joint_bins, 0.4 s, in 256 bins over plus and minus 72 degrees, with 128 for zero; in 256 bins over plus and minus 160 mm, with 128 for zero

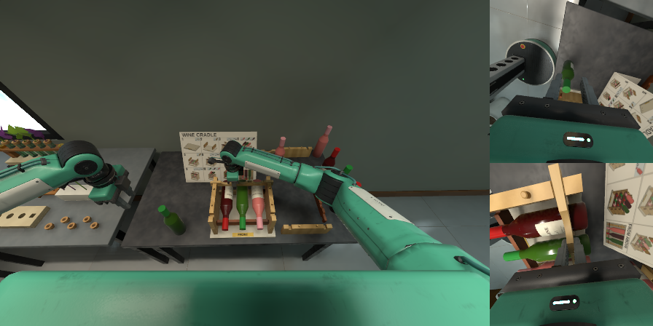R joints 56 8 -76 79 56 -91 156, 569 53 171, 0 0 -100, 100 2 0, 11. L joints 32 82 -40 130 79 -88 -39, 400 399 323, 0 0 -100, 99 10 0, 37. Torso joints 800. Base. Head 0 49. Camera 133 3 827, 65 0 -76, 0 -100 0

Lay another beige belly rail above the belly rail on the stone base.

128 128 128 127 128 128 128 0 128 128 128 128 128 128 128 87 128 128 128 128 128 128
